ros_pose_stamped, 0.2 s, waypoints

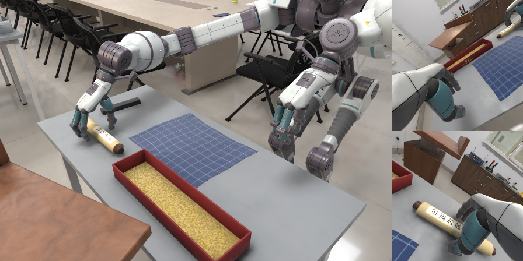R 996 -289 812, 0 0 -100, 100 3 0, 70, tips 21 13 153, 30 103 155, 6 104 154. L 684 230 920, 0 0 -100, -100 0 0, 44, tips 22 -26 153, 30 -91 155, 6 -90 155. Base. Camera 1303 581 1363, -54 -64 -55, -76 65 -2
right_pose: {position: {x: 0.9964, y: -0.2892, z: 0.8117}, orientation: {x: 0.695, y: 0.719, z: -0.001, w: 0.002}}
right_gripper: {position: 0.0705}
right_thumb: {thumb_x: 0.0214, thumb_y: 0.0128, thumb_z: 0.1533}
right_index: {index_x: 0.0297, index_y: 0.1034, index_z: 0.1549}
right_middle: {middle_x: 0.0059, middle_y: 0.1039, middle_z: 0.1545}
left_pose: {position: {x: 0.6835, y: 0.2301, z: 0.9200}, orientation: {x: 0.707, y: -0.707, z: 0.000, w: 0.000}}
left_gripper: {position: 0.0441}
left_thumb: {thumb_x: 0.0216, thumb_y: -0.0259, thumb_z: 0.1529}
left_index: {index_x: 0.0297, index_y: -0.0906, index_z: 0.1547}
left_middle: {middle_x: 0.0060, middle_y: -0.0902, middle_z: 0.1545}
base: {forward: 0.0000, left: 0.0000, turn_left: 0.000}

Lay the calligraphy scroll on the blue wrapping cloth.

right_pose: {position: {x: 0.9964, y: -0.2897, z: 0.8096}, orientation: {x: 0.695, y: 0.719, z: -0.001, w: 0.002}}
right_gripper: {position: 0.0712}
right_thumb: {thumb_x: 0.0211, thumb_y: 0.0119, thumb_z: 0.1532}
right_index: {index_x: 0.0297, index_y: 0.1036, index_z: 0.1549}
right_middle: {middle_x: 0.0059, middle_y: 0.1037, middle_z: 0.1545}
left_pose: {position: {x: 0.6833, y: 0.2300, z: 0.9200}, orientation: {x: 0.707, y: -0.707, z: 0.000, w: 0.000}}
left_thumb: {thumb_x: 0.0216, thumb_y: -0.0249, thumb_z: 0.1533}
left_index: {index_x: 0.0297, index_y: -0.0906, index_z: 0.1544}
left_middle: {middle_x: 0.0060, middle_y: -0.0900, middle_z: 0.1545}
base: {forward: 0.0001, left: 0.0001, turn_left: 0.000}
